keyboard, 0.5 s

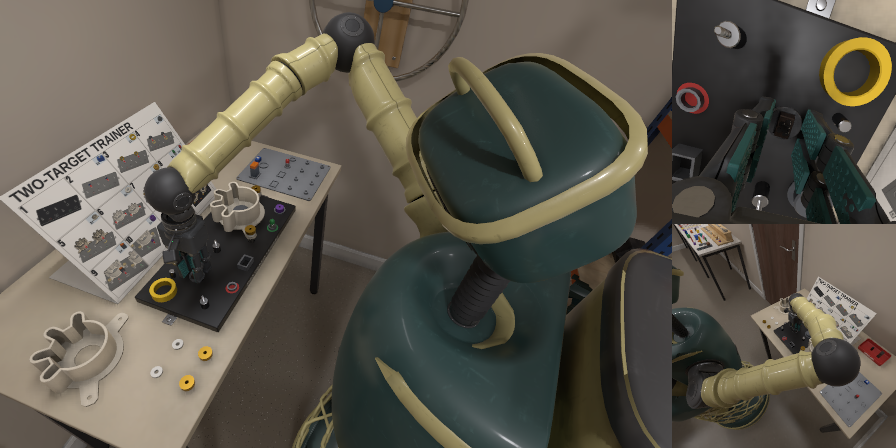R -266 680 510, 0 100 0, -95 0 31, 29. Base. Camera 737, 7 70 71, 100 -9 0

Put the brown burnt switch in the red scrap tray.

> f11 x1
